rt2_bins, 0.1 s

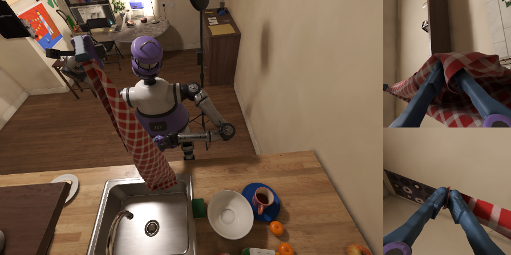R 554 11 813, 89 36 28, 26 10 -96, 1. L 456 -16 273, 65 -61 45, 48 -13 -87, 2. Camera 925 241 1004, -63 -1 -78, 6 100 -6

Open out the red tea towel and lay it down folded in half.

0 128 128 128 128 128 128 255 120 121 132 142 128 123 255
